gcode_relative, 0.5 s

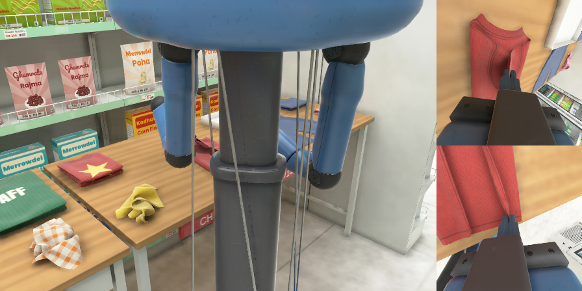R 351 19 837, 29 -8 -95, 69 -67 27, 4. L 522 315 868, 50 -42 -76, 54 -53 65, 2. Base. Camera -890 -82 1454, 90 18 -40, 19 -98 -1

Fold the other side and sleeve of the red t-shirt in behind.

T1 G91 G1 X-3.7 Y3.9 Z-4.0 A-0.8 B-0.5 C0.0 S2.5
T2 G91 G1 X-13.1 Y10.2 Z-20.4 A-3.2 B-1.3 C-1.5 S1.8
